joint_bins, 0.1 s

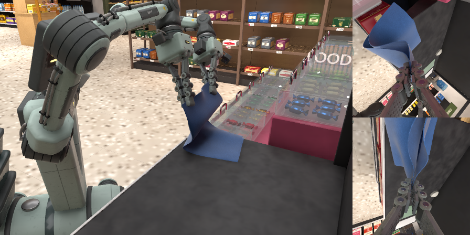R joints 158 34 -123 104 117 -115 8, 430 -264 1088, 9 -55 -83, 63 -61 48, 2. L joints 137 9 -127 72 11 63 62, 529 -165 1074, -18 -76 -63, 59 -59 55, 3. Torso joints 232. Camera 243 -920 1350, 21 89 -41, 97 -24 -1

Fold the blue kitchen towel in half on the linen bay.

125 131 126 124 125 128 123 1 124 122 128 118 127 133 132 0 128
